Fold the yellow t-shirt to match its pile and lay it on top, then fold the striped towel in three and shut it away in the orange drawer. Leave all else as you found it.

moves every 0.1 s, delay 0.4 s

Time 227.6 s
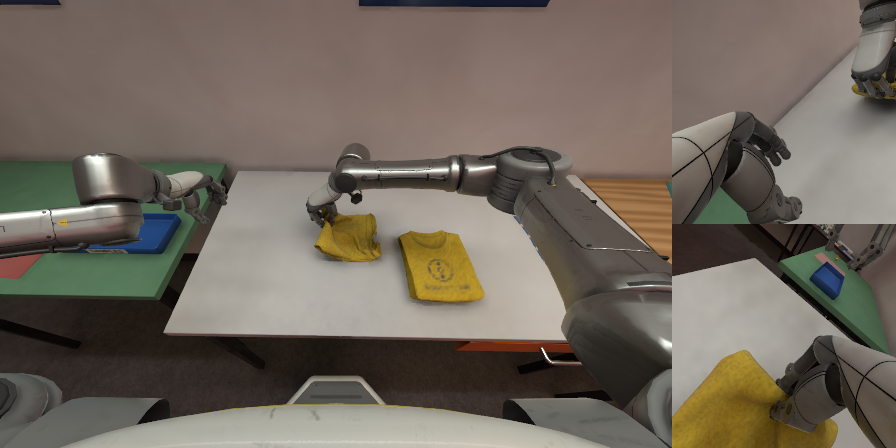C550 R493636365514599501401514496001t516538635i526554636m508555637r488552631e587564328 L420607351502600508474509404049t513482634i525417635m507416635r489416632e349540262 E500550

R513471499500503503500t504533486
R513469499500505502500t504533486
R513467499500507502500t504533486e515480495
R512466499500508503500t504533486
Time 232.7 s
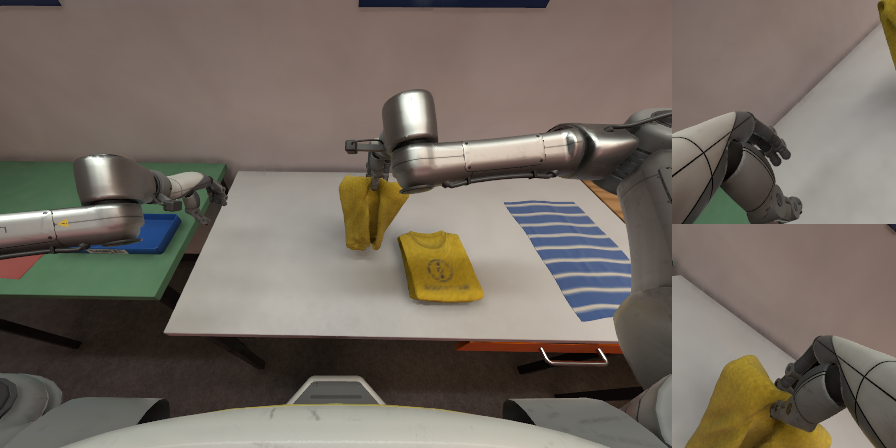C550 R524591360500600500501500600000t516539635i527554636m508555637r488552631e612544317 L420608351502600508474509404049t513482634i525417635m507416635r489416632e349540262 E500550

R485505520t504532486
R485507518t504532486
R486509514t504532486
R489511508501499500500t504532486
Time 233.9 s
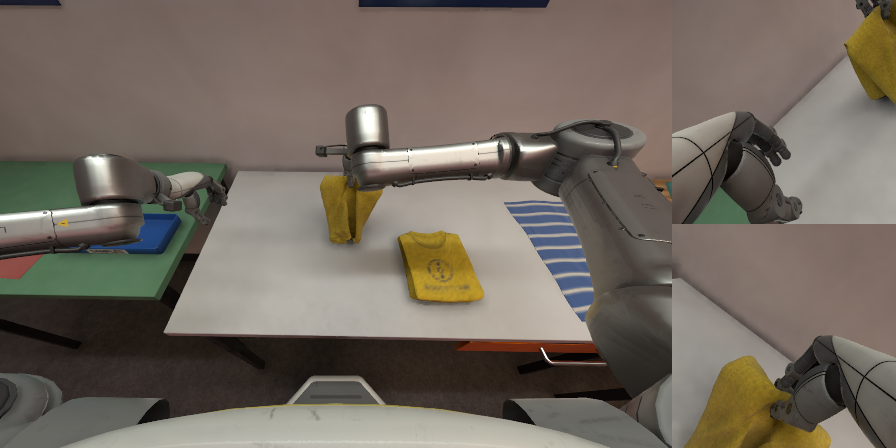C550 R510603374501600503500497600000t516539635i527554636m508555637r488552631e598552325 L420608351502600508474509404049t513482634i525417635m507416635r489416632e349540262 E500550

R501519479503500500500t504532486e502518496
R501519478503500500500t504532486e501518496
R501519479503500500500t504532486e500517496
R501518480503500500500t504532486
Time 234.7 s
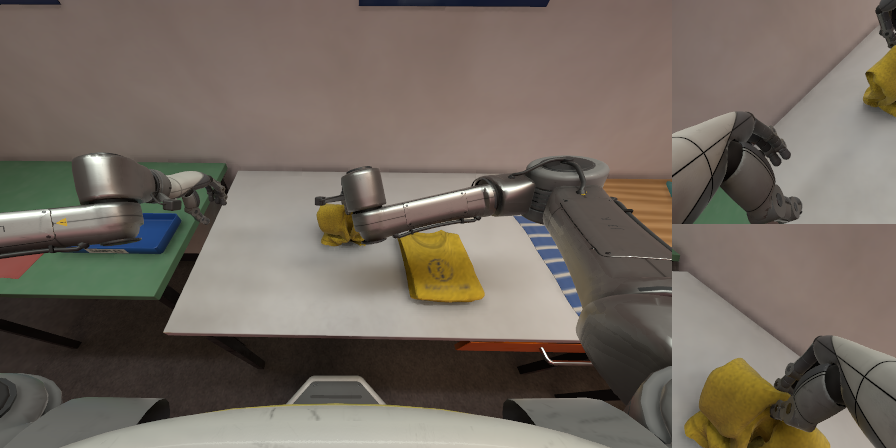C550 R509620364500599513500487599000t517539635i527554636m508555637r488552631e598566323 L420607351502600508474509404049t513482634i525417635m507416635r489416632e349540262 E500550

R501518481502500500500t504532486e498514496
R501518480t504532486
R501517481502500500500t504532486
R501517480t504532486
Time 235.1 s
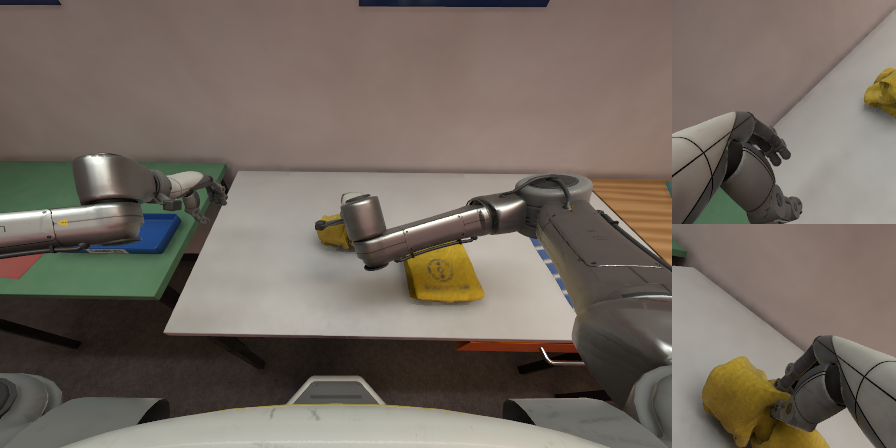C550 R509627357500599516500484599000t517539635i527554636m508555637r488552631e598574321 L420607351502600508474509404049t513482634i525417635m507416635r489416632e349540262 E500550

R501516480502500500500t504532486
R501515479t504532486e496515494
R500515479502500500500t504532486e496514495
R500514478t504532486e496515494
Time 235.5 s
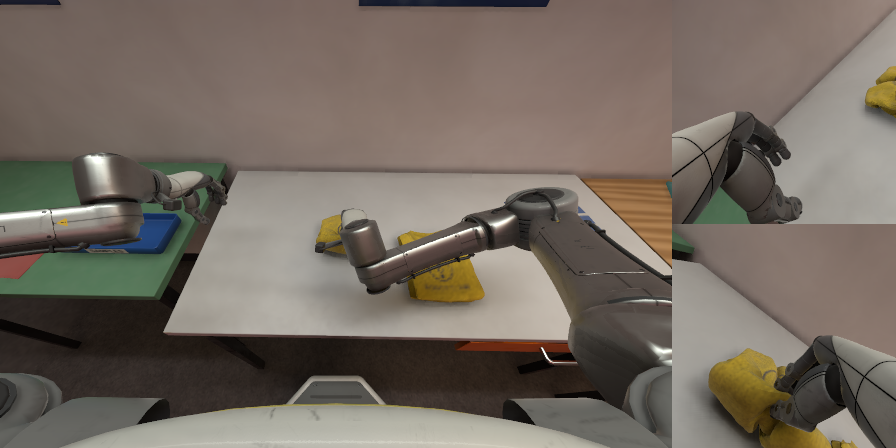C550 R509636349500598519500481598000t517539635i527554636m508555637r488552631e597581318 L420607351502600508474509404049t513482634i525417635m507416635r489416632e349540262 E500550

R500514477501500500500t504532486e496516493
R501512479501500500500t504532486e496514493
R501511481502500500500t504532486e496513494
R501509484t504532486e497511495
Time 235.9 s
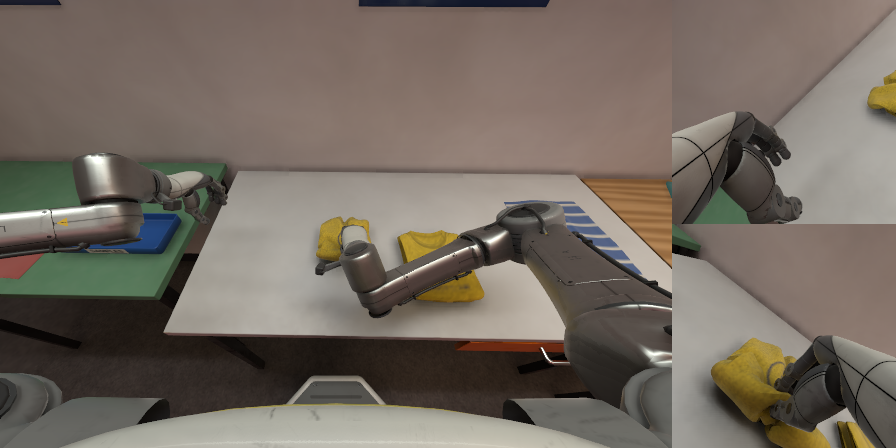C550 R509643341500598522500478598000t517539635i527554636m508555637r488552631e596588316 L420607351502600508474509404049t513482634i525417635m507416635r489416632e349540262 E500550

R501506488t504532486e498507497
R501503493t504532486 L501499499
Rt504532486
R501500498t504532486
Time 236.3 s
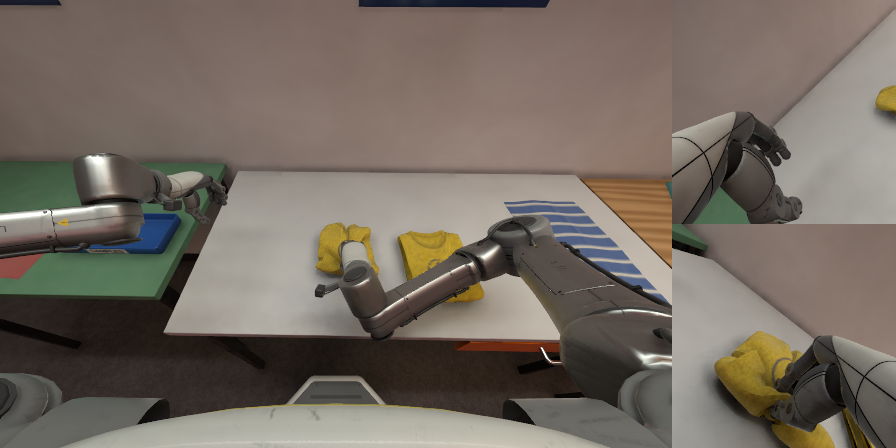C550 R509648332500597524500476597000t517539635i527554636m508555637r488552631e595594313 L420607351502600508474509404049t513482634i525417635m507416635r489416632e349540262 E500550

Rt504532486
Rt504532486
R501500499t504532486
Rt504532486
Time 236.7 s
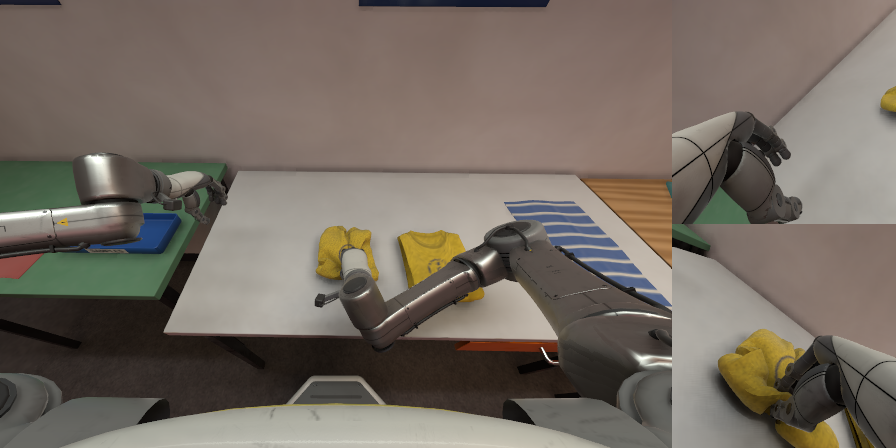C550 R509649329500597524500476597000t517539635i527554636m508555637r488551631e594596312 L420607351502600508474509404049t513482634i525417635m507416635r489416632e349540262 E500550

Rt504532486
Rt504532486
Rt504532486
Rt504532486
Rt504532486
Rt504532486
Rt504532486
Rt504532486
Rt504532486
Rt504532486
Rt504532486
Rt504532486
R501500498t503529488i495486494m498489494r500501500
R501500497t502518494i497494497m498496496r500505501
R501500496t501508498i498501499m499501497r500507501
R501500495t500500499i500510501m499507498r500509500
R501500495t501503500i499503500m500502499r500504500
R501499495t500499500i499505499m499504499r500505500
R500499496i499501499
R500499496t499495499i500506499m500506499r500506500
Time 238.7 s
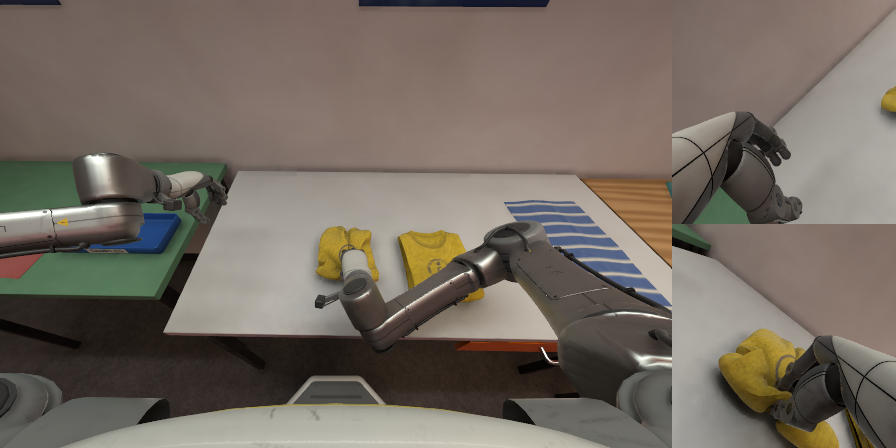C550 R509650329501597524500476597001t517539635i526556636m507558636r488556632e594597312 L420607351502600508474509404049t513482634i525417635m507416635r489416632e349540262 E500550

R501499496t500498499i500501500m500502500r500502500
R501499495t499496499i500504500m500503500r500504500
R501499495t500497500r500503500
R500499495t499494500i500506500m500505500r500506500
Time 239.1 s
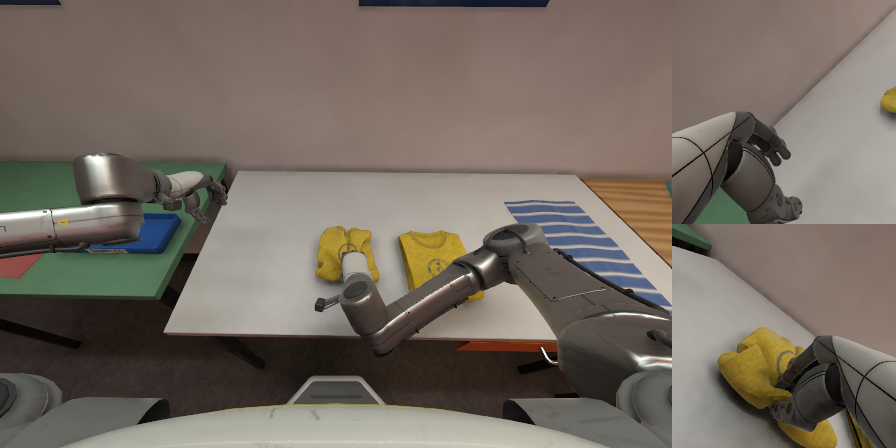C550 R509650327501597524500476597007t517539635i524563635m506563635r488562631e594597311 L420607351502600508474509404049t513482634i525417635m507416635r489416632e349540262 E500550

R501500496t499496500i500503500m500503500
R501500496t499494500i500505500m500506500r500506500
R501500496t499493500i500507500m500507500r500508500
Rt498491500i500510500m500510500r500510500
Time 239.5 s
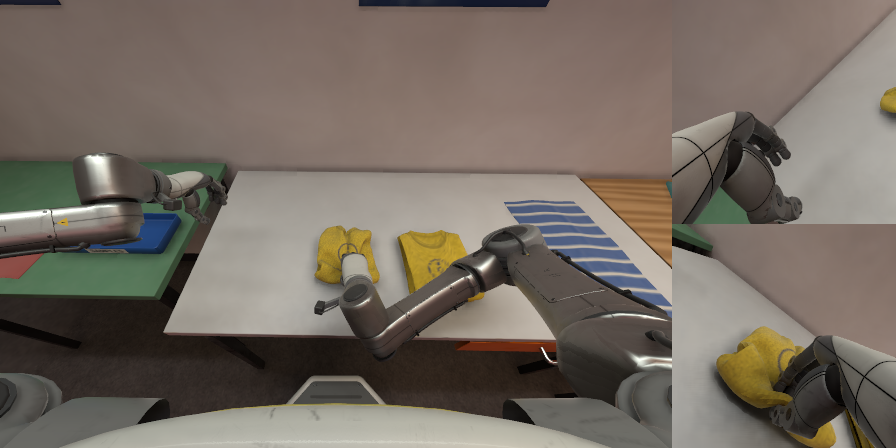C550 R509650325500597524500476597015t516535634i524567635m506567635r488566631e594598311 L420607351502600508474509404049t513482634i525417635m507416635r489416632e349540262 E500550

Rt499493500
hold
hold
Rt500499500
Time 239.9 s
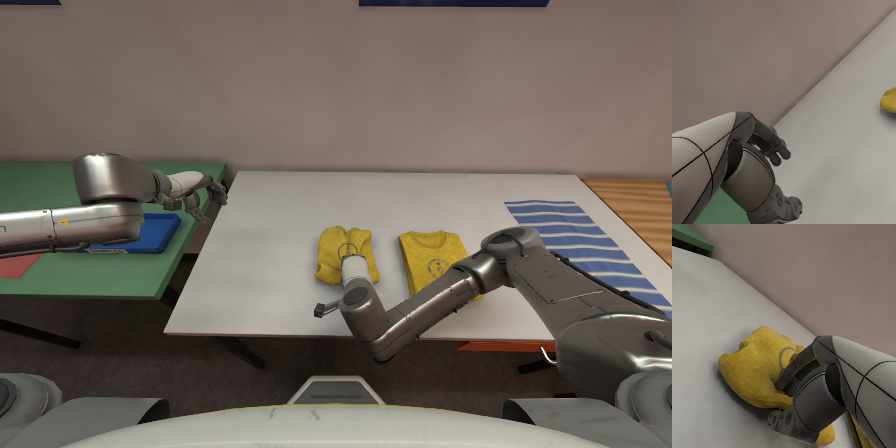C550 R509650324500597524500476597028t515528634i525573635m506573635r488574631e593599310 L420607351502600508474509404049t513482634i525417635m507416635r489416632e349540262 E500550

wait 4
R501499499
hold
hold
R501499496i500501500
R501499493498500500500t500499500m500501500r500501500e499499501
R501497489497500500500e499500500
R501495487496500501500t500498500i500501500m500502500r500501500e499501499
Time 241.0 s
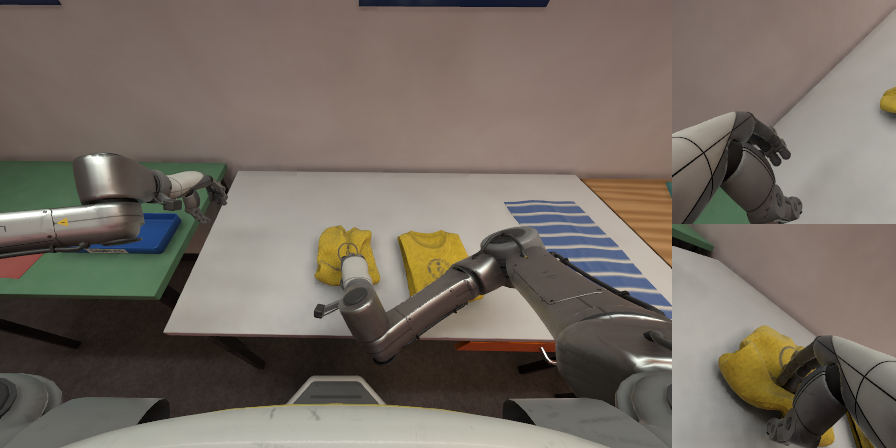C550 R509650324500597524500476597043t514521634i525580635m506580635r488581631e593599310 L420607351502600508474509404049t513482634i525417635m507416635r489416632e349540262 E500550

R501493487495500501500e501499500
R502490489494498500500t500498500i500502500r500502500
R502484492494496500500
R503481494495495500500t500498500i500502500m500502500r500502500
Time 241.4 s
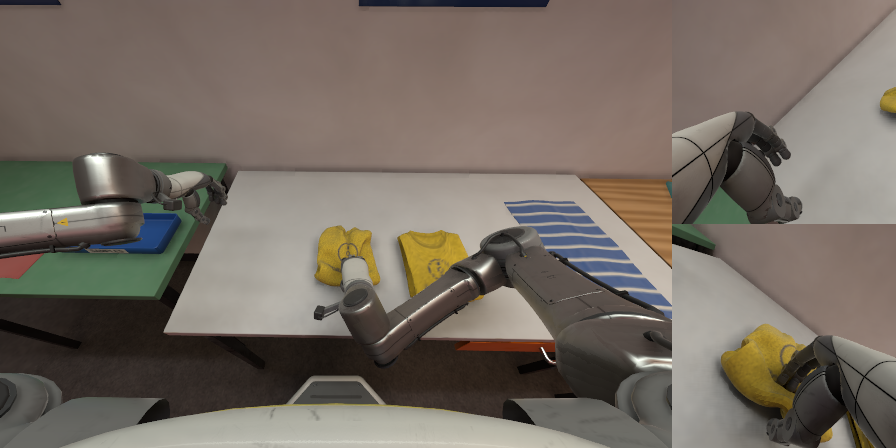C550 R509649321501598522500478598044t514521634i525581635m506581635r488582631e593600310 L420607351502600508474509404049t513482634i525417635m507416635r489416632e349540262 E500550

R504480496495495500500
R506482498495495499500t500498500i500502500r501502500
R507483501495495499500m500501500
R509486504495495500500t500498500i500502500m500502500r500502500e520508484
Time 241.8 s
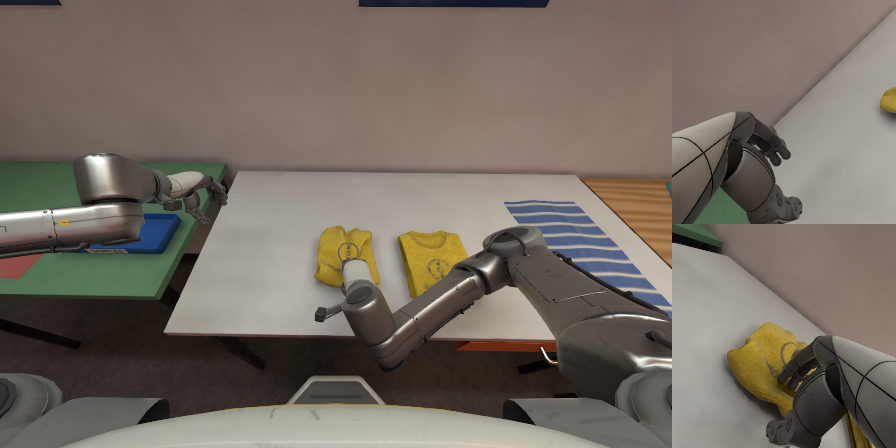C550 R509645317499599514497486599047t513519634i525583635m506583635r488583631e594598310 L420607351502600508474509404049t513482634i525417635m507416635r489416632e349540262 E500550

R510488506495495500500e521541459
R513491506496496500500t500498500i500502500r500502500e514555447
R512493505498498500500i500501500r500501500e505542458
R509496505499499499500e501525474
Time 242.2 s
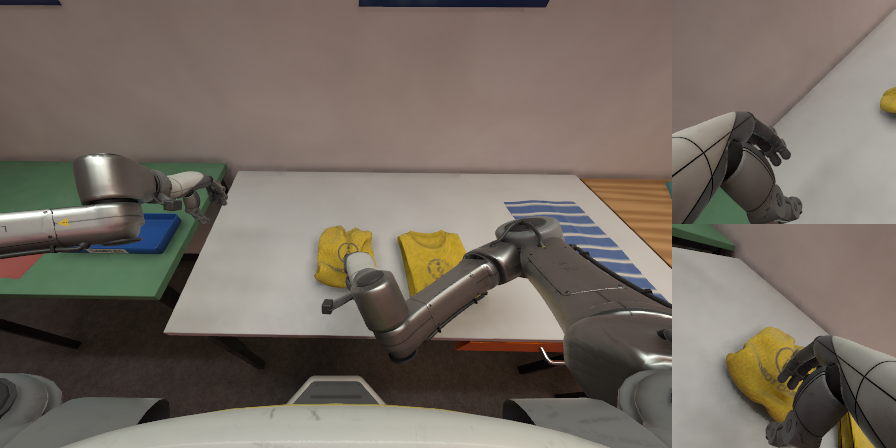C550 R511638316500600507490493599051t513517634i525585635m506585635r489585631e599592312 L420607351502600508474509404049t513482634i525417635m507416635r489416632e349540262 E500550

R505498503e500511488
Re500504496
hold
hold
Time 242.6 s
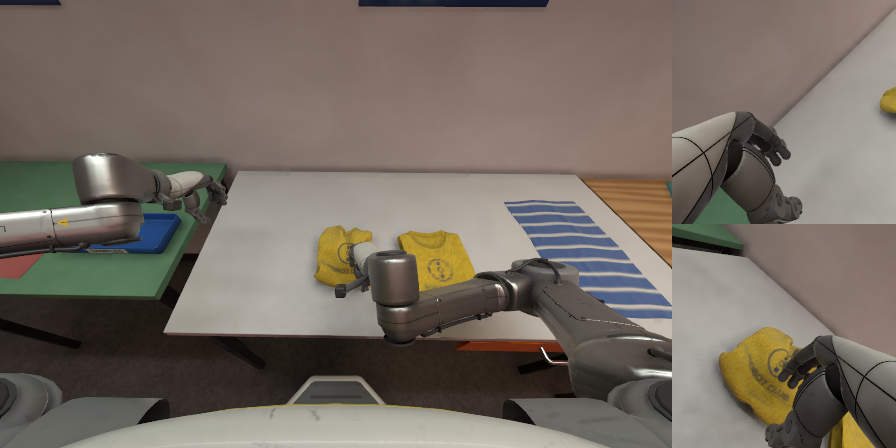C550 R515634319499600500484500599055t513515634i525586635m506586635r489587631e604609296 L420607351502600508474509404049t513482634i525417635m507416635r489416632e349540262 E500550

hold
hold
R500500499
hold
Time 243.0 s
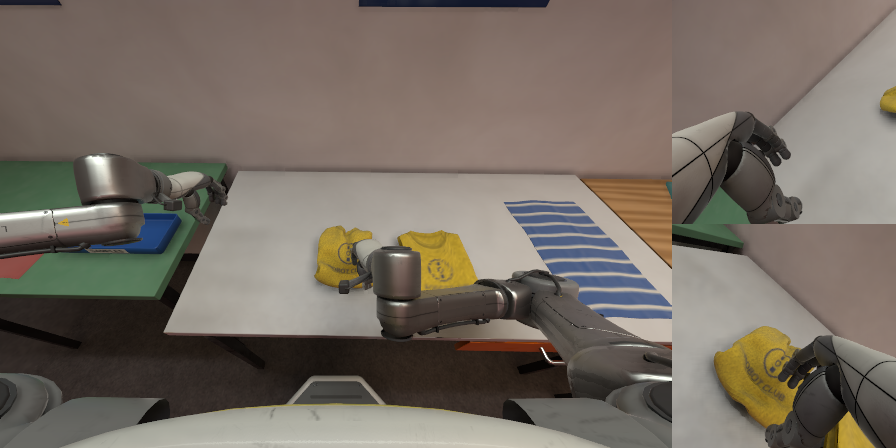C550 R517633319500600500484500599055t513515634i525586635m506586635r489587631e605612292 L420608351502600508474509404049t513482634i525417635m507416635r489416632e349540262 E500550

hold
hold
R501498499 L501497499
R501492499e501492500 L501491499e500495501
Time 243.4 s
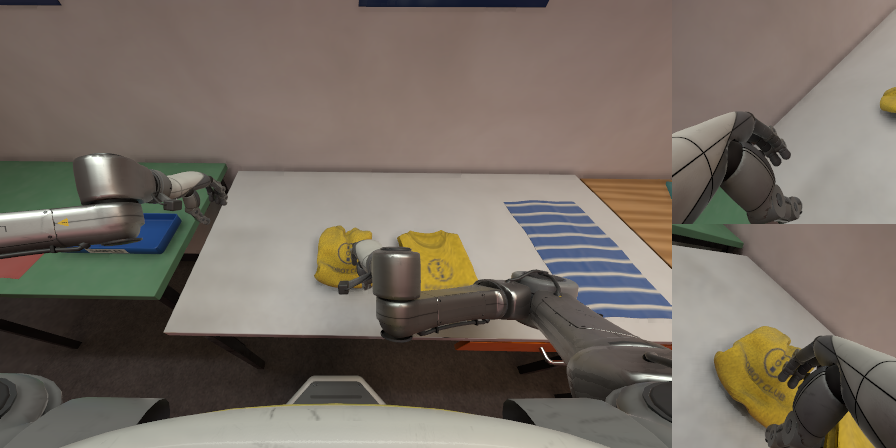C550 R516634319500600500484500599055t513515634i525586635m506586635r489587631e604612292 L420607351502600508474509404049t513482634i525417635m507416635r489416632e349540262 E500550

R500484499e501484499 L501483499e500487501
R500477499e501477500 L501477498e500479502
R501472498e500475502 L501472498e500476501
R501471499e500475502 L501471499e500475501
R501473499e500476501 L501472499e501476502
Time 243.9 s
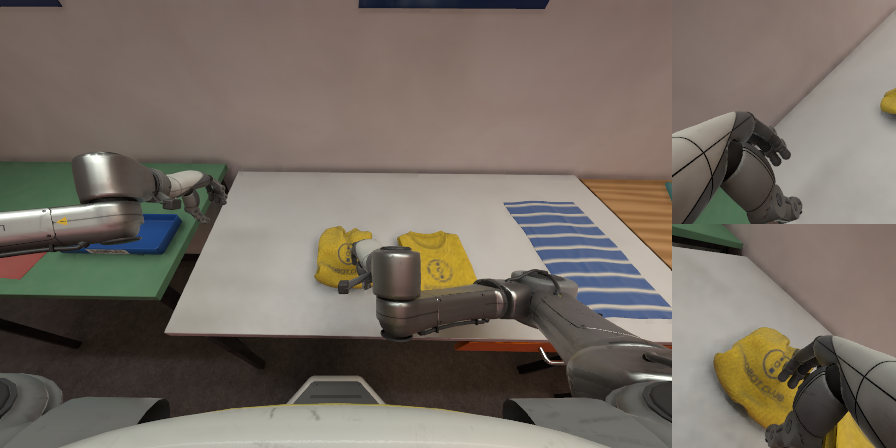C550 R516633319500600500484500599055t513515634i525586635m506586635r489587631e604612292 L420607351502600508474509404049t513482634i525417635m507416635r489416632e349540262 E500550

R501476499e501476500 L501475499e500478502
R501476499e501476500 L501476499e500478502
R501477499e502476500 L501477499e501478502
R501480499e503477498 L501480499e500480503
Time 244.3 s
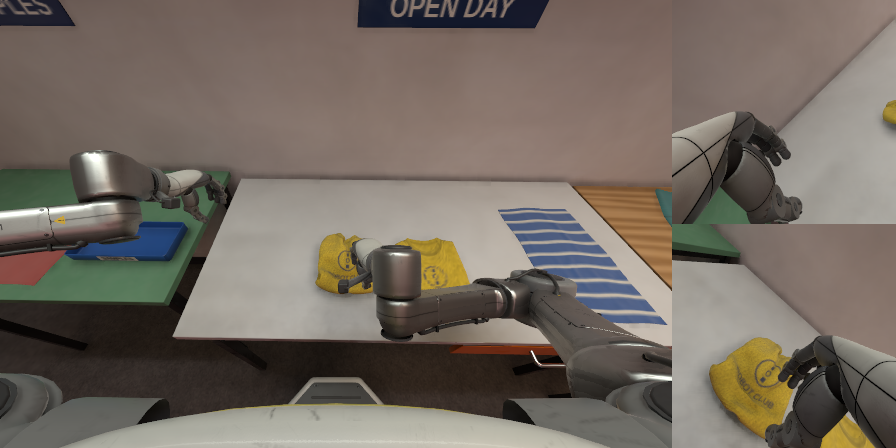C550 R516632319500600500484500599055t513515634i525586635m506586635r489587631e604613293 L420606351502600508474509404049t513482634i525417635m507416635r489416632e349541262 E500550

R501488499e503483497 L502487499e500488503
Re502493499
hold
hold
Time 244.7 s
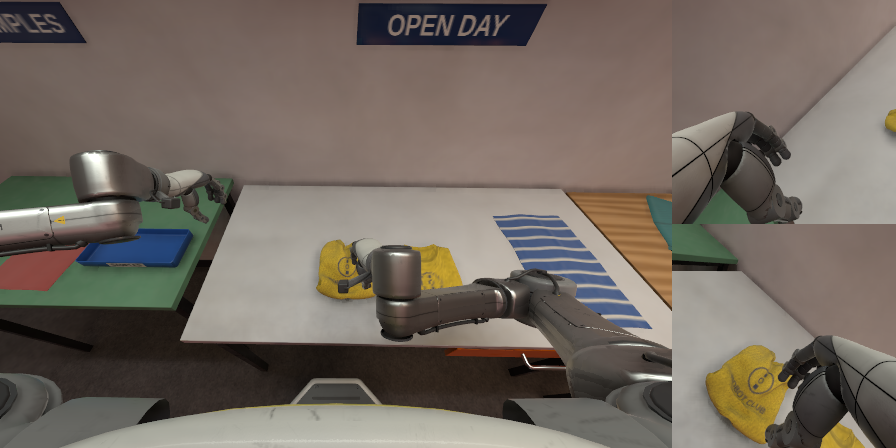C550 R516632319500600500484500599055t513515634i525586635m506586635r489587631e604613293 L420606351502600508474509404049t513482634i525417635m507416635r489416632e349541262 E500550

R501498499
hold
R502499499 L502500498t500501500
R504501500500499501500 L505503496500501500500
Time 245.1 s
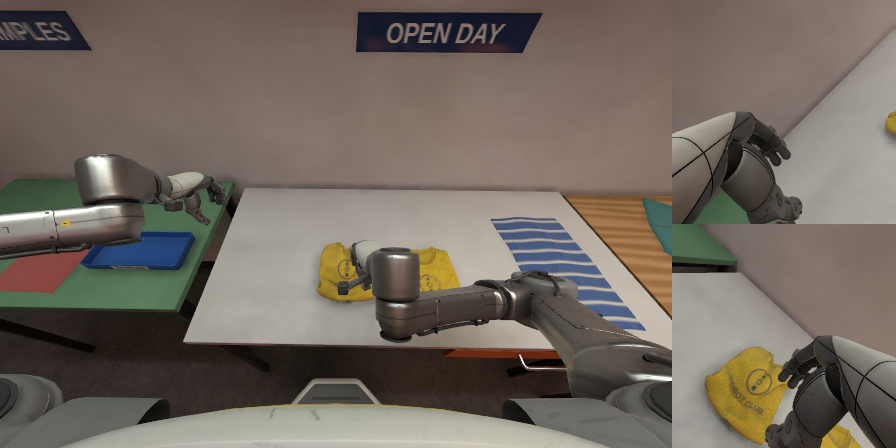C550 R516634319500600500484500599055t513515634i525586635m506586635r489587631e604612292 L420608351502600508474509404049t513482634i525417635m507416635r489416632e349541263 E500550

R507502501500498501500 L510508495i500499500r500499500
R511504502500497500500 L515512493499502500500
R513505504500496500500i500501500m500501500r500501500 L519516491499502501500t500501500m500499500
R515506505500496500500 L522519490499503501500i500499500r500499500
R516507505501496500500t500499500 L524522489499503500500t500501500i500499500m500498500r500499500
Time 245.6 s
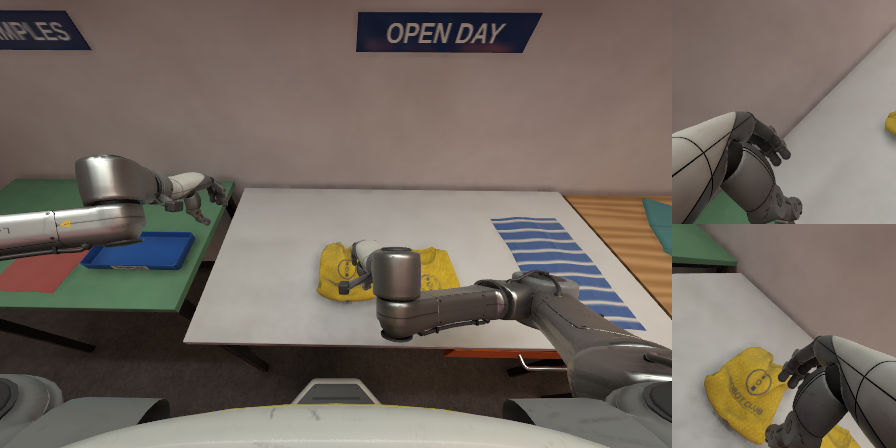C550 R517634320500600500484500599055t513515634i525586635m506586635r489587631e605612292 L421608351502600508474509404049t513482634i525417635m507416635r489416632e349541263 E500550

R516507505501496501500 L524522489498503500500t500501500m500499500
R517507505500496501500 L525522488498503501500t500502500i500499500m500499500r500499500
R517507506500496500500 L525521489499503501500
R517507506500495500500m500501500 L524522489499503501500i500498500m500499500r500498500
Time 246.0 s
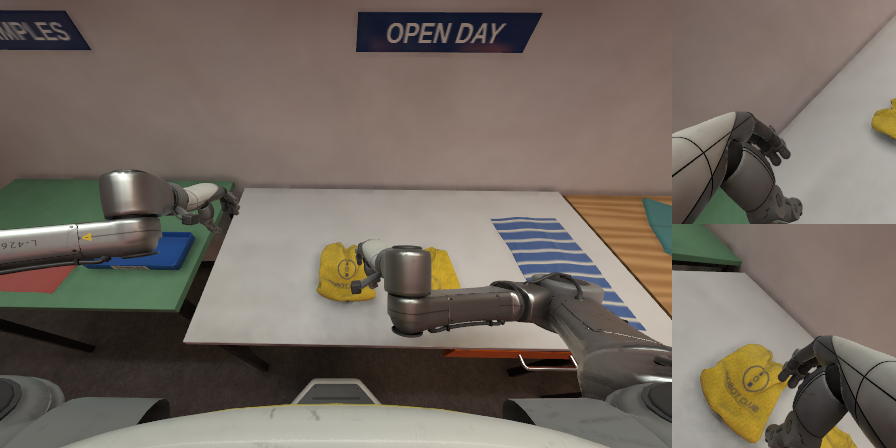C550 R521636321500600500478500598056t513515634i525587635m506587635r489588631e613609289 L428615348502600507471507405051t513483634i525416635m507416635r489415631e350549267 E500550

R516507505500495500500e520484491 L524523489499503500500m500499500r500499500e511525514
R516507505500496501500e519485491 L524522489499503500500t500501500m500498500r500499500e512525514
R516507505501496501500e517486490 L524521489499503501500m500499500r500499500
R516507505501496501500t500499500i500501500r500501500 L524522488498503501500t500501500i500499500m500499500
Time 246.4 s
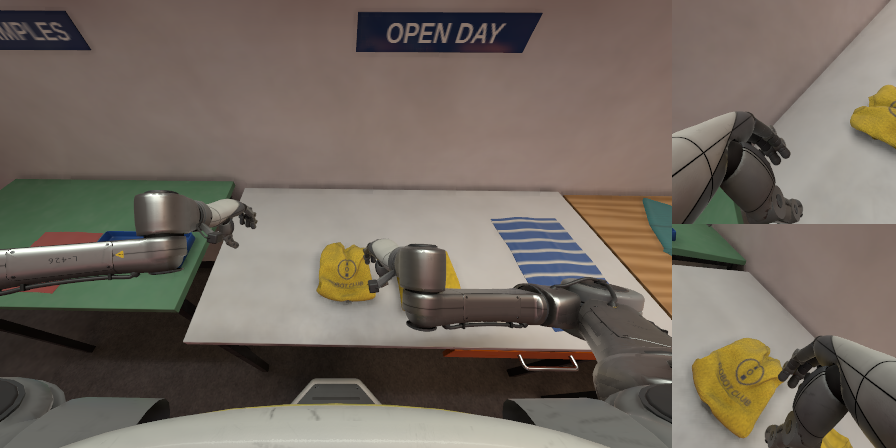C550 R528640324500600500472500596056t513514634i525587635m506587635r489588631e621604284 L438625343501600505466505406053t513484634i525415635m507414635r489414631e353560272 E500550

R516506505500496500500 L524522489498503500500t500501500m500499500r500499500
R515507505500496500500 L522521490499503500500t500501500i500499500r500499500
R514506505500496500500 L520519490499503500500t500501500
R511505503500497500500 L516516491
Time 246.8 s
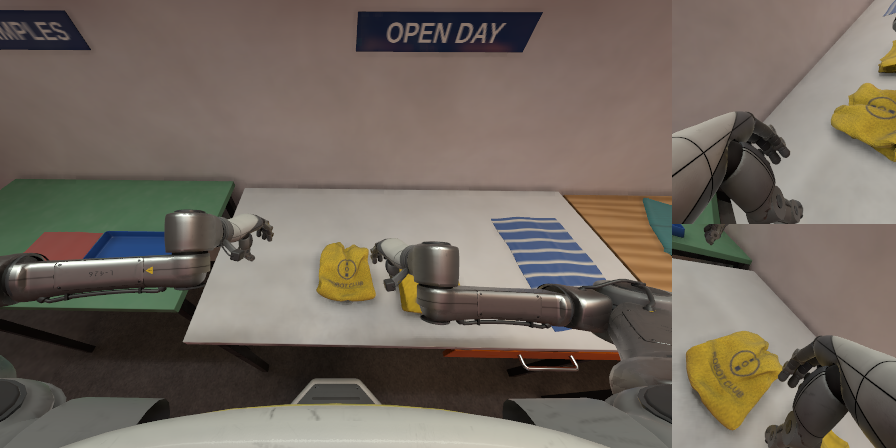C550 R534643327500600500466500594057t513514634i525587635m506588635r489588631e629598280 L447634339501600503463503407056t513485634i525413635m507413635r489413631e357571277 E500550

R508503502500498500500 L512511494500501500500
R505502501 L508507496500501500500
hold
L501500498
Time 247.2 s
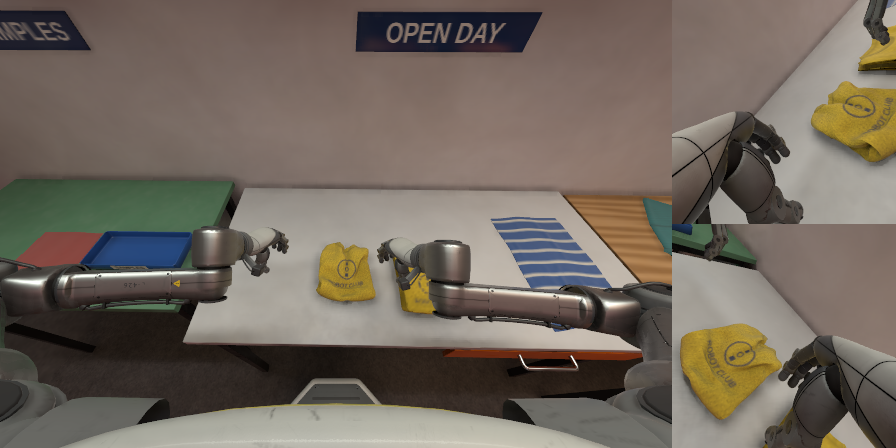C550 R540646329500600500460500592058t513513634i525588635m506588635r489589631e635593276 L457643335500600500458501409058t513486634i525412635m507412635r489412631e363582281 E500550

R500499499501499500500
hold
hold
R497499498500501501500 L504499498
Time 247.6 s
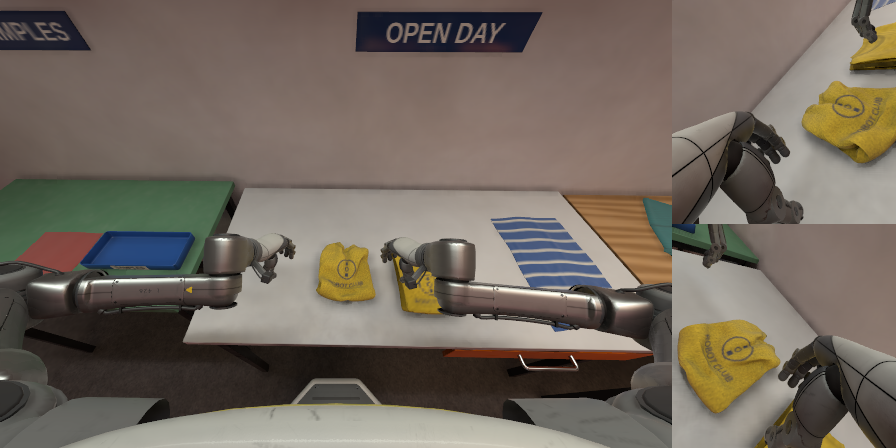C550 R543647330500600500458500591058t513513634i525588635m506588635r489589631e636591274 L460647333500600500457500410058t513486634i525412635m507412635r489411631e365586282 E500550

R494499496501501501500 L509500497501499500500
R491500494502502501500 L515500495502499499500
R489502492503503501500 L521501494503498499500
R487503491504503501500 L524503493504498499500e519523507
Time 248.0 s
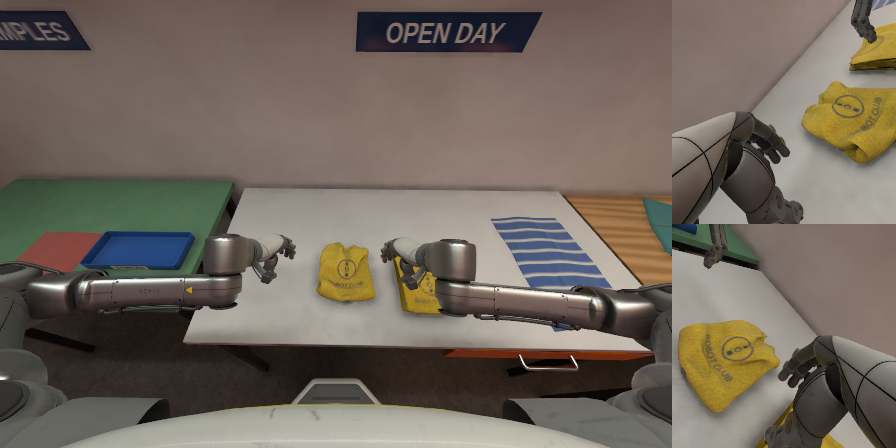C550 R543647330500600500458499591058t513513634i525588635m506588635r489589631e636591274 L460647333500600500457500410058t513486634i525412635m507412635r489411631e365586282 E500550

R486504492504503501500 L526504492505497499500e521525506
R486506492504503501500 L525506493505497498500
R486508492505503501500 L524508493504497498500
R487509492505504502500 L521509494504498499500
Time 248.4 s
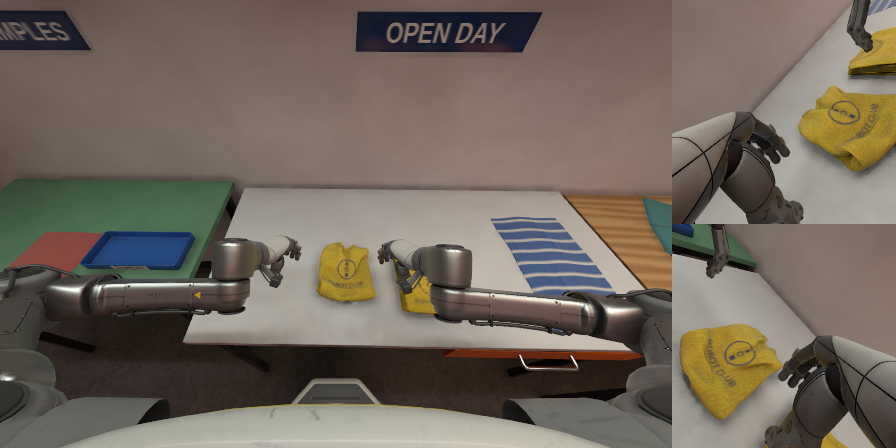C550 R539647328498600503460497592058t513513634i525588635m506588635r489589631e634596273 L466647332501600502459503409058t513486634i525412635m507412635r489411631e369592283 E500550

R489510493504504502500 L520509494505498498500
R491511494504503501500 L517511494505497498500
R491511495504503501500 L515512495504497498500
R492512496505504502500e491514491 L513512497504498499500
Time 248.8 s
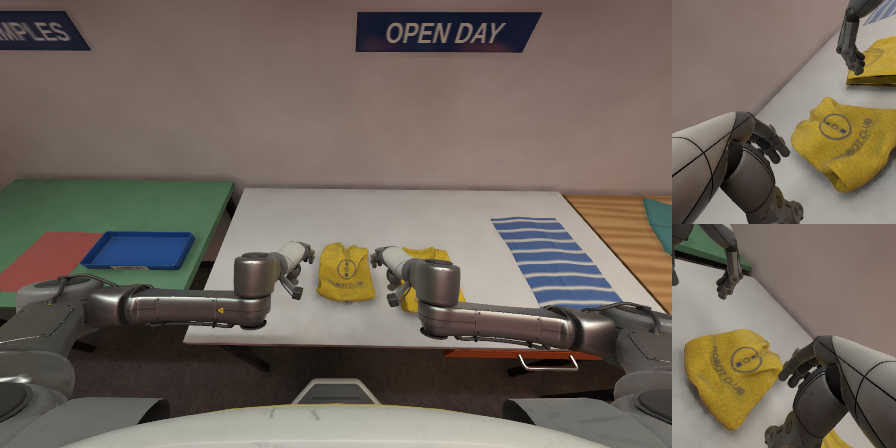C550 R534650326497600509465490593058t513513634i525588635m506588635r489589631e629605271 L477650330503600509463509408058t513486634i525412635m507412635r489411631e378603284 E500550

R494513497505503502500e492512490 L511512498504498499500e512513496
R495515498503502501500e493510491 L510515498503498499500e510511495
R496517498e493509493 L508517498502499499500e508509495
R496520499e494508494 L507520499e507508495
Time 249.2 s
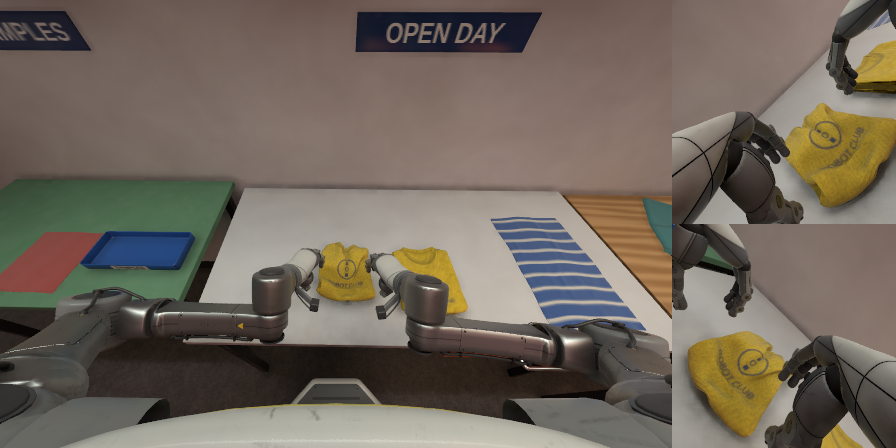C550 R530654324495599514469485594058t513513634i525588635m506588635r489589631e624613266 L483654328505599515466515407058t513486634i525412635m507412635r489411631e386612282 E500550

R497522499e495507494 L505523499e506508495
R498523499e496506494 L503523499e505507494
R500523499e497505494 L500522498e503506493
R500520499e497505495 L500519499e502505494
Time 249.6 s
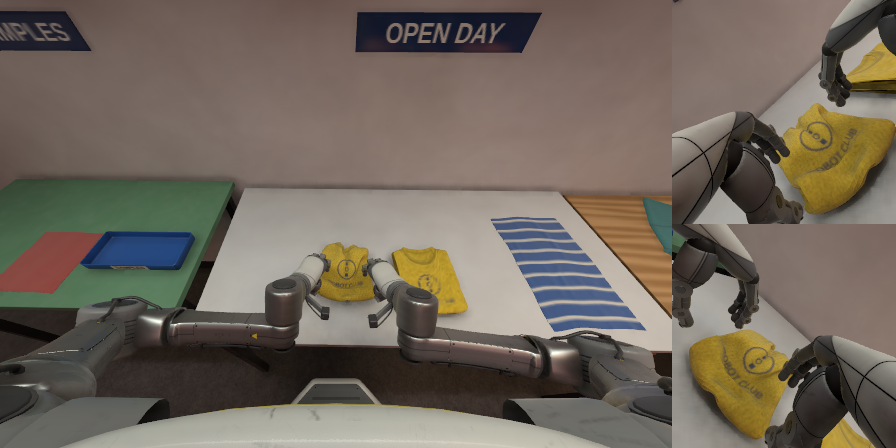C550 R527660324494598520473480594058t513513634i525588635m506588635r489589631e621618262 L488660328506598519469520407058t513486634i525412635m507412635r489411631e390618280 E500550

R500517499e497504496 L500517499e502504496
R500513499e497503497 L500513499
R500508499e498502498 L500509499
R500504499e499501499 L499504499
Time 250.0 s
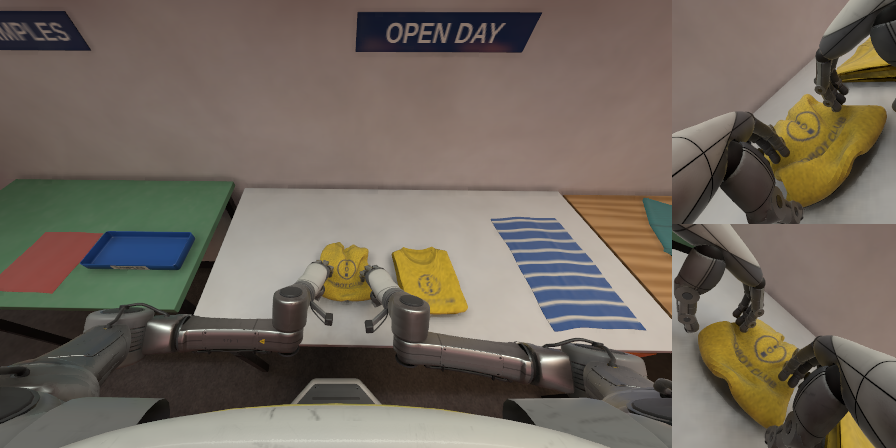C550 R526670324494598519473480594058t513513634i525588635m506588635r489589631e619620260 L490670328506598519469520407058t513486634i525412635m507412635r489411631e392621277 E500550

Re500500501 L499501499
hold
hold
hold
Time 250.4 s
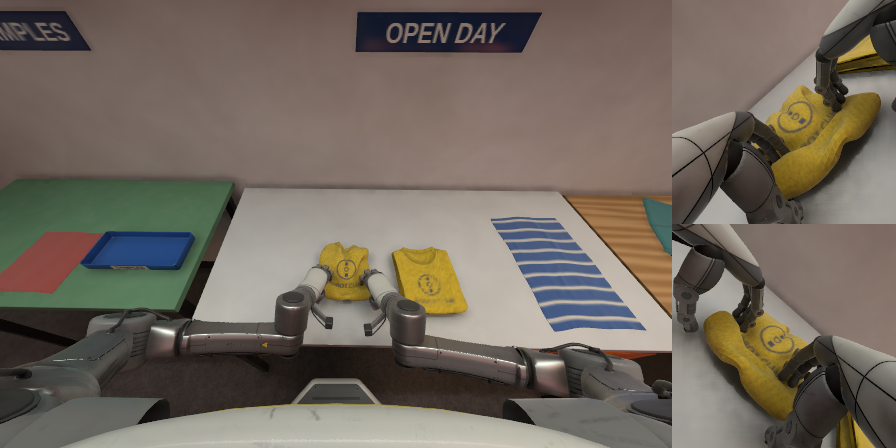C550 R526677324494598520473480594058t513513634i525588635m506588635r489589631e618622258 L490677328506598519469520407058t513486634i525412635m507412635r489411631e393622276 E500550

hold
Lt500501500
R499499500 L499500500
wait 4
R499500500t500501500r500497500 L501500501t500499500r500503500
R499501502t500508500i500496500m500499500r500494500 L501501502t500493499i500504500m500502499r500506500
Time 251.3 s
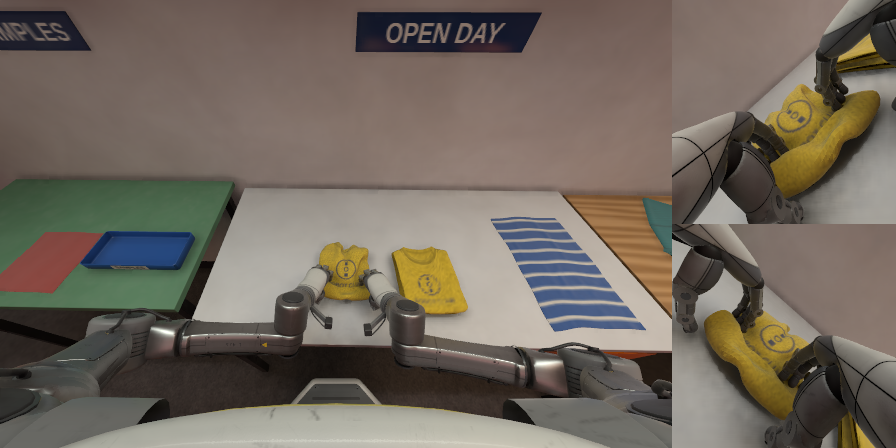C550 R526677324494598520473480594058t512513634i525588635m506588635r489589631e617622258 L490677328506598519469520407058t512487634i525412635m507412635r489411631e393622276 E500550

R499501503t500502500i500499500r500499500 L501501503t501483498i499509499m500505499
R499501503t501504500i500496500m500496500r500498500 L501501503t501481497i499510499m500506499r500504500
R499501503501500500500t501504500i500495500m500496500r500496500 L502500503t501478495i499513498m500508499r500504500
R499502503t501504500m500496500 L502500503t501478494i499515498m500510499r500506500
R499502503t501504500i500495500m500496500r500495500 L501500502t501483495i500513498m500510499r500507500
R499502503t500503500i500496500m500496500r500495500 L500500502t500488497i500511498m500509499r500507500
